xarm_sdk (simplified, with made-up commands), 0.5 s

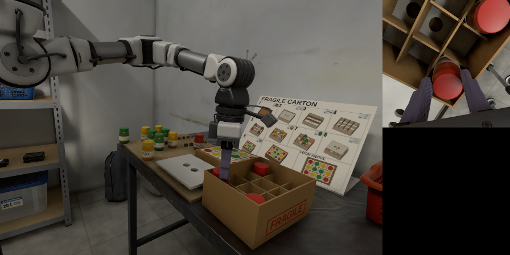R 626 -249 105, 0 0 -100, -73 -68 0, 40. Base. Camera 300 -546 302, 58 79 -22, 81 -58 6
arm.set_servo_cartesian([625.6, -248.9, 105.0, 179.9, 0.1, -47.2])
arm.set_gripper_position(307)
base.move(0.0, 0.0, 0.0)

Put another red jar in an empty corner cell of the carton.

arm.set_servo_cartesian([624.9, -248.3, 94.7, 179.9, 0.1, -47.2])
arm.set_gripper_position(2)
